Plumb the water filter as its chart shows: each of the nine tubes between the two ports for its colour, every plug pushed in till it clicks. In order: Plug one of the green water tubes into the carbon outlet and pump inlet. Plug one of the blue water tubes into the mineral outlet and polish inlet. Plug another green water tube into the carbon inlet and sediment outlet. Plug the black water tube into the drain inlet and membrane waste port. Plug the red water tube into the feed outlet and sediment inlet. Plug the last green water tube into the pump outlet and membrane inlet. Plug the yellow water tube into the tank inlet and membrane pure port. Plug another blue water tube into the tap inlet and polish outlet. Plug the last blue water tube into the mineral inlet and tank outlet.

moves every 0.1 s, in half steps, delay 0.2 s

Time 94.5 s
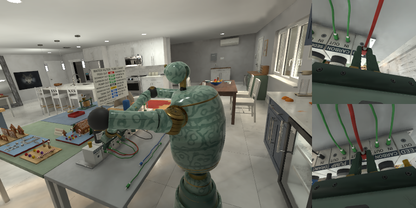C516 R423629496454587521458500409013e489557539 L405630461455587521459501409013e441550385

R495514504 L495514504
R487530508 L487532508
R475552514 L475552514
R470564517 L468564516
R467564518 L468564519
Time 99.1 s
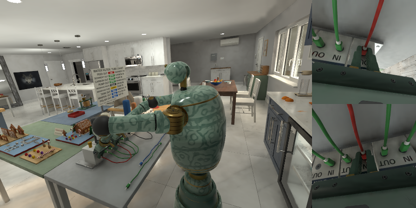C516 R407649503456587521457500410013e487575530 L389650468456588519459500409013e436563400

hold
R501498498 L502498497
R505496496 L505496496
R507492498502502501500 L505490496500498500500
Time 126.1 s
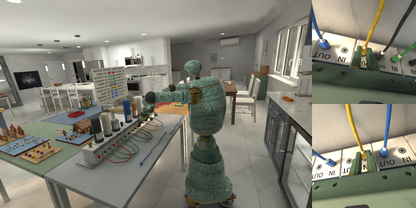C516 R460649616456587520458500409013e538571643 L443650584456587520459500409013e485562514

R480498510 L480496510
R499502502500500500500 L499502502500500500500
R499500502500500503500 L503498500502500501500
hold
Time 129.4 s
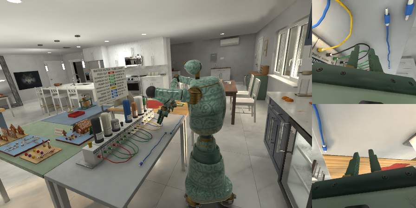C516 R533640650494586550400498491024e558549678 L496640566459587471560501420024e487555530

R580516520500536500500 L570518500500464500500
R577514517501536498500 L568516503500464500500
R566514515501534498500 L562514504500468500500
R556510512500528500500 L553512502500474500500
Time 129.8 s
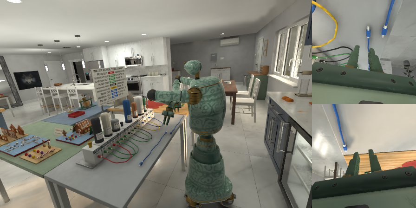C516 R550643655508586550402498519024e564554685 L512644566468586461579502439024e488564539

R541508508498520499500 L539508502501480498500
R526506505500512500500 L524504501500488497500
R513502502500506500500 L510502500498494499500
R504500501 L503502500500498500500
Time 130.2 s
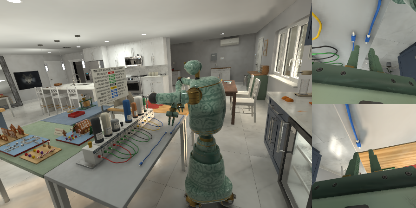C516 R562646658518586547408499539024e570558691 L523647567477587456590502456024e490571544

hold
hold
R506514505 L497514490
R513530512 L493530482
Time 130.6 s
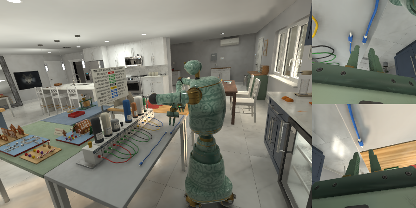C516 R564646659520586546409499541024e571559691 L525647567479586455591501459024e490573544

R518546519500502497500 L490544473
R517552520 L489550472501498498500
R512548514500502500500 L493546480e498536476
R508538506 L496538489
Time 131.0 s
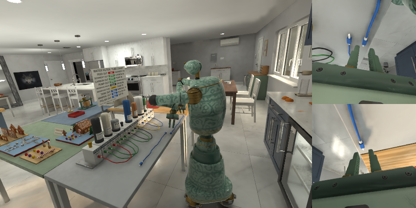C516 R566652661521586546409500542024e572563693 L523653564479587455591501459024e490576542

R505526504 L499526494
R503516502 L500516497
R502508501 L500508497
hold
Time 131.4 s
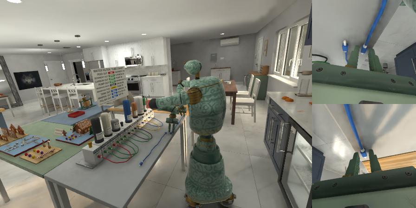C516 R568661663522586546410500543024e573569693 L522662561480587455591500460024e490582538

L500500500
R501498498500500500476 L502500501500500500476
hold
hold
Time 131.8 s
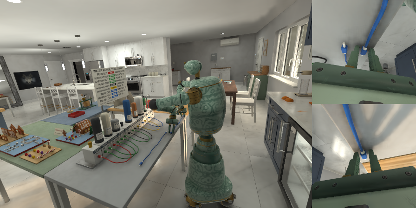C516 R568662663521586546410500543024e573569693 L522663560480587455591501460024e490583538

hold
hold
L500498500
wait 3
R498488499500496500500 L500488500500504500500
R494474501500490500500 L496474502500510500500
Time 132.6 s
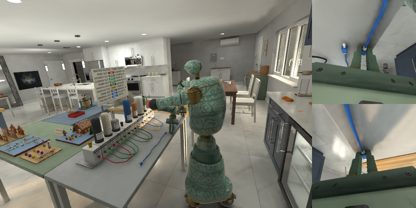C516 R568662663521586546410500543013e573569693 L522663561480587455591500459013e490583538

R485456504500484500500 L488456509500518500500
R474442508500478500500 L477442518500524500500
R459430514500472500500 L465428526500528500500
R450424520500466500500 L455422536499532502500
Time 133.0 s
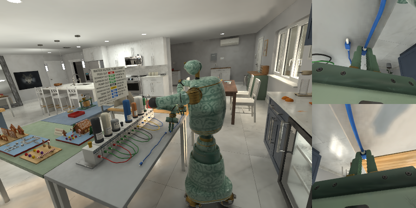C516 R567657664518586547407500536013e573564693 L520658561476587457588501453013e489578539

R445426524500464500500 L453426542499536502500
R446434525500464500500 L456434549500536500500
R450444523500464500500 L460444553500536500500e511446508
R456456519502464501500e530466503 L467456555499536502500e510460510
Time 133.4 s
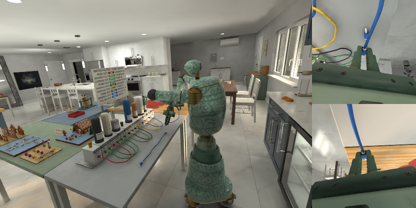C516 R556641668506587550401500512013e577549693 L511642569466587464574501433013e489561540

R461466516502464501500e530486507 L475468556499536502500
R466476512500464500500e534500515 L483478557500536500500
R467484510500464500500e526502509 L487486560500536500500
R468492506500464500500e523508512 L490492560502536501500
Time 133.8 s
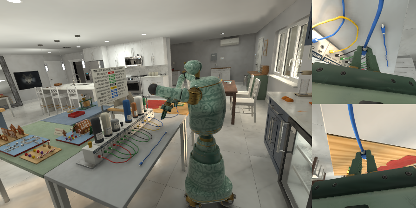C516 R546631672492587549401500485013e584541694 L503632581458587473553500415013e492551543

R466496502499464502500e522518514 L489496562502536501500
R466498499500464503500e516512509 L489498564501536498500
R461502498502464501500e512516511 L489502569501536498500
R453502500500464500500e510522510 L482502574502536501500
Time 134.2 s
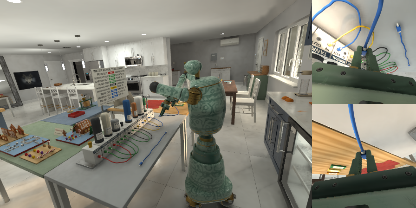C516 R539629673479587545409500459013e589543697 L500630594452586486528500404013e494548548

R444504501499464502500e504516505 L477504580502536501500
R442508501499464502500e498512503 L474510585500536500500
R434510501500462500500e489518502 L469512589501538498500
R433516500500462500500e488532506 L466516592503538500500
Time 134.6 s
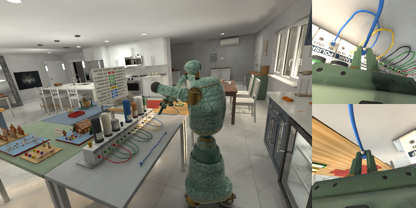C516 R529630673468587538424500436013e590546698 L496631611450587499502500400013e496551554

R431524499499464502500 L463524592503536500500
R433526500499468502500 L464532588502532501500
R437532501499474502500 L465540576502526501500
R446538502499480502500 L466548559503520500500
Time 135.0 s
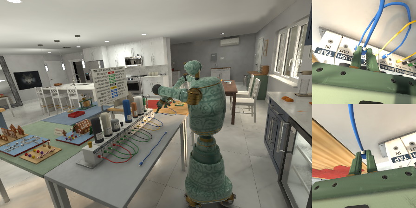C516 R515634673459587528444500417013e587552698 L489635631452587512474499403013e499557560

R458540506499488502500 L470552537503514500500
R470536507 L474548521
R481526506500498500500 L483534510
R489516504 L492522504
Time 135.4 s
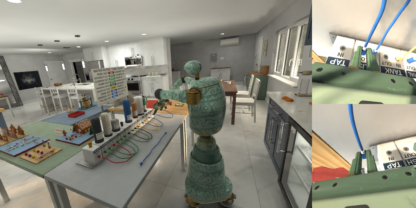C516 R503642674455587521458499409013e580557696 L481645645455587520460500409013e503569567

R497508500 L497510500
L500502500500500500500
hold
hold
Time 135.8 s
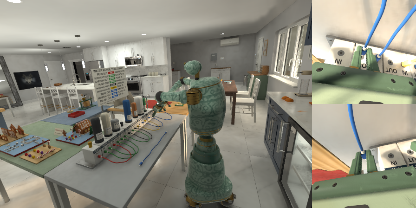C516 R500646675454587520459499409013e577560695 L478650646455587521459500409013e504574568

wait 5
L500498500
L500494500
L499492502
L495494504
L492498504
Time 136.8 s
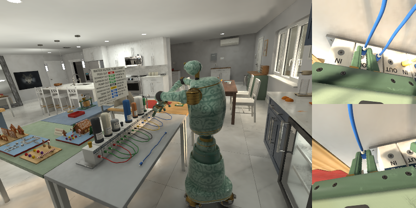C516 R500646675454587520459499409013e577560695 L478649646455587521459500409013e504573568

L491500506
L491498506
L492498504
L488498506
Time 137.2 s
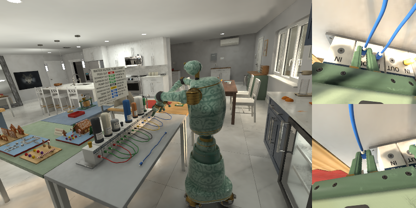C516 R500646675454587520459499409013e577560695 L476649647455587520459500409013e505574569

L484496508
L484494508
L487494508
L485494506
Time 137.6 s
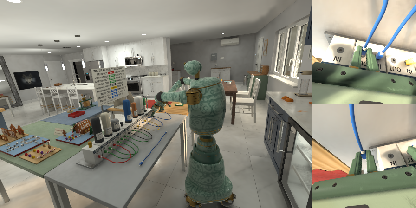C516 R500646675454587520459499409013e577560695 L474650648456588520459500409013e506575570

L481494508
L480494510
L481494508
L500498500502500501500
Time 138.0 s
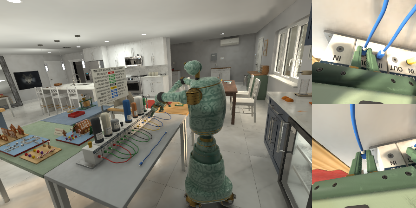C516 R500646675454587520459499409013e577560695 L473650649456588519459500409013e507576571

hold
L499496502
hold
hold
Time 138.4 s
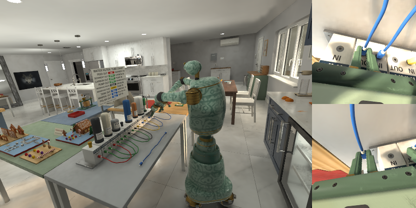C516 R500646675454587520459499409013e577560695 L473650649456588519460500409013e506576571

hold
L499494502502502504515
L500494500504502505511
hold
L504498498
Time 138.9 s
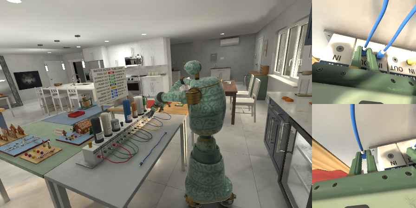C516 R500646675454587520459499409013e577560695 L473650649456588520459500409013e506576570

L504492498
R500498497 L505482494
R494500488 L506472482
R484502475502500501500 L504466468
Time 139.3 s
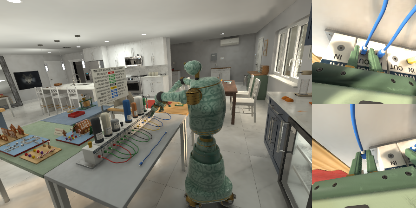C516 R500646675454587520459499409013e577560695 L473648649455587521459501409024e506575570

R466504455 L491468446
R455506439 L481474428
R451508441 L476480425
R456508455 L479484434
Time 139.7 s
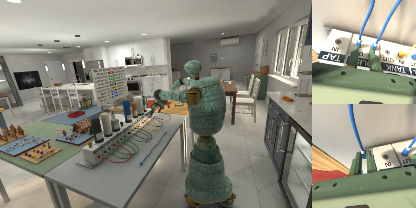C516 R496647670454586521459500409013e572561692 L473642642454586521459501409024e500567563

R468506476 L488488456
R479502492 L494492475
R491500498 L498496489
R498500499
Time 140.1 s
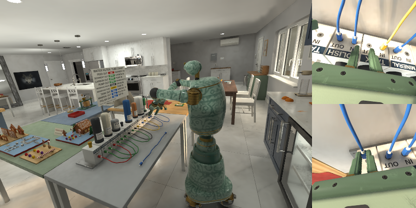C516 R486649660454586521458500409013e562563685 L469639629455586522459501409024e493561551

hold
hold
R500498500
R496498502
R492498501500502500500
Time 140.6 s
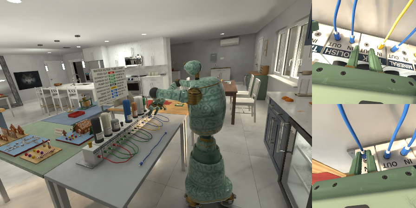C516 R485649660454586521459500409013e561564684 L469638627455587521459501409024e492561549

R490500503
R489498504
R492498504
R490498503
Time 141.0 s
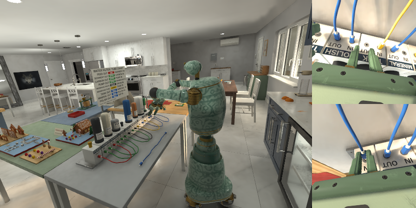C516 R483649661454586521458500409013e560564683 L469638627455587521459501409024e492561549

R488498503
R486498505
R486498505
R485498506
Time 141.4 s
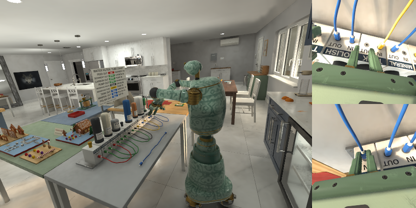C516 R482649662455587521457500409013e559564683 L469638627455587521459501409024e492561550

R482498507
R480498507
R481498508
R498498499500500503500
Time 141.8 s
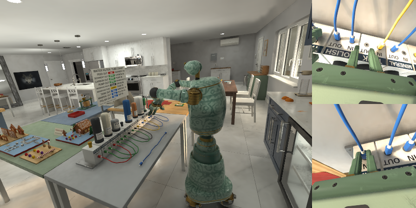C516 R480649662455587521458500409013e559565682 L469638627455587521459501409024e492561549

hold
R498498499
hold
hold
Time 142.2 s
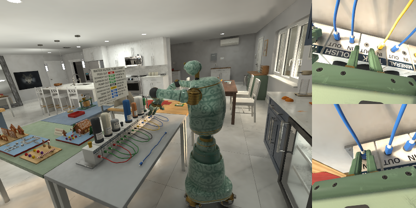C516 R480649662455587521457500410013e559565682 L469638628455587521459501409024e492561549

hold
R498498499500498503514
R500498497500498503511
hold
